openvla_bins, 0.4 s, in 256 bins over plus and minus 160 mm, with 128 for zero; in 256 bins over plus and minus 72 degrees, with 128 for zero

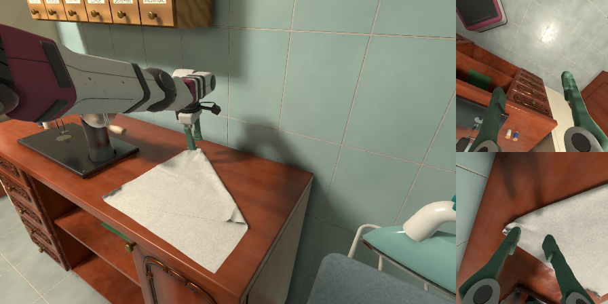R -112 -37 858, 5 80 59, -26 58 -77, 42. L -956 -64 611, -1 87 49, -97 10 -20, 100. Camera 465, 1 -87 -49

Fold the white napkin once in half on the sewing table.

114 160 82 118 80 105 106 128 128 128 128 128 128 255
